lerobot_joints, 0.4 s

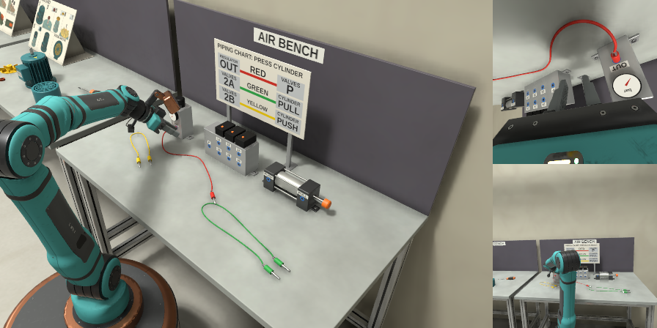R joints -45 -17 129 -50 52 84, 495 246 86, 70 -14 -70, 21 98 1, 29. Camera -26 -980 893, 46 66 -59, 83 -56 1
{"j1.pos": -45.0, "j2.pos": -17.5, "j3.pos": 128.8, "j4.pos": -49.7, "j5.pos": 51.6, "j6.pos": 83.8, "grip.pos": 26}

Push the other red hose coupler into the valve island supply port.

{"j1.pos": -37.1, "j2.pos": -14.9, "j3.pos": 125.5, "j4.pos": -44.4, "j5.pos": 72.6, "j6.pos": 101.9, "grip.pos": 29}
